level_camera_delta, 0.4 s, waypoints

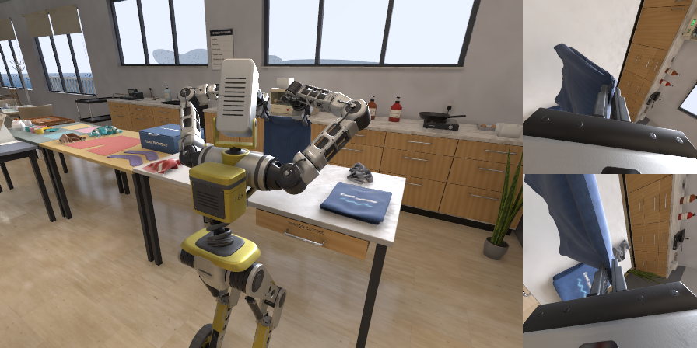R 209 232 1234, 36 71 61, 36 -71 61, 8. L 31 231 1337, 35 71 61, 36 -71 61, 8. Base. Camera 1448, 0 37 93, 100 -1 0

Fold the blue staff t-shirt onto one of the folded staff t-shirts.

R500500499500500500498 L501500500499500500499 B500500415
